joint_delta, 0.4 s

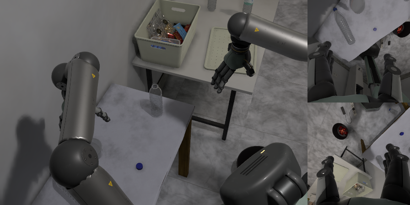R joints 143 24 -135 80 -84 49 39, 570 -261 425, 0 0 -100, 0 100 0, 126, tips 0 -75 145, 23 74 147, 0 74 147, -23 74 147. L joints 147 21 -146 74 -84 56 -152, 575 308 453, 0 0 -100, 0 -100 0, 126, tips 0 76 145, 23 -74 147, 0 -74 147, -23 -74 147. Torso joints 709. Camera -94 285 1296, 61 -20 -77, -38 -92 -6

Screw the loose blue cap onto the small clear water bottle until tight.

R496502505500505498505494t500507500i500493500m500493500r500493500 L496504508503499493525494t500493500i500508500m500508500r500508500
